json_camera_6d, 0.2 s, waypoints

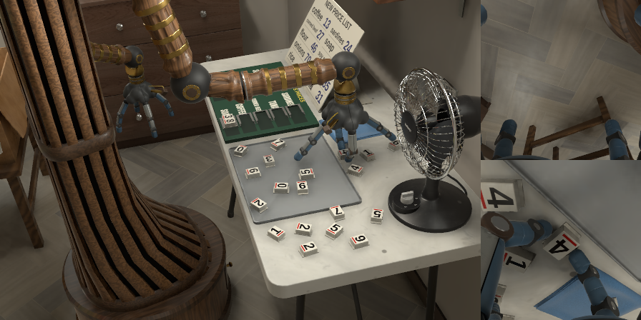R 310 -25 1730, 11 80 59, -19 -57 80, 36, tips 0 -28 179, 144 0 159, 0 28 179, -146 0 157. L -380 -157 2333, 8 81 58, 44 50 -75, 195, tips 0 110 179, 110 0 179, 0 -110 179, -110 0 179. Base. Camera 1774, -8 -81 -58
{"right": {"position": [0.310, -0.025, 1.730], "rotation": [-0.976, 0.200, -0.087, -0.188, -0.567, 0.802], "gripper": 0.036, "thumb": [0.000, -0.028, 0.179], "index": [0.144, 0.000, 0.159], "middle": [0.000, 0.028, 0.179], "ring": [-0.146, 0.000, 0.157]}, "left": {"position": [-0.380, -0.157, 2.333], "rotation": [0.896, -0.313, 0.314, 0.437, 0.500, -0.748], "gripper": 0.195, "thumb": [0.000, 0.110, 0.179], "index": [0.110, 0.000, 0.179], "middle": [0.000, -0.110, 0.179], "ring": [-0.110, 0.000, 0.179]}, "base": [0.000, 0.000, 0.000]}

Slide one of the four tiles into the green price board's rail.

{"right": {"position": [0.310, -0.025, 1.730], "rotation": [-0.976, 0.200, -0.087, -0.188, -0.567, 0.802], "gripper": 0.027, "thumb": [0.000, -0.022, 0.179], "index": [0.146, 0.000, 0.158], "middle": [0.000, 0.023, 0.179], "ring": [-0.146, 0.000, 0.158]}, "left": {"position": [-0.379, -0.157, 2.333], "rotation": [0.896, -0.314, 0.314, 0.437, 0.500, -0.748], "gripper": 0.195, "thumb": [0.000, 0.110, 0.179], "index": [0.110, 0.000, 0.179], "middle": [0.000, -0.110, 0.179], "ring": [-0.110, 0.000, 0.179]}, "base": [0.000, 0.000, 0.000]}
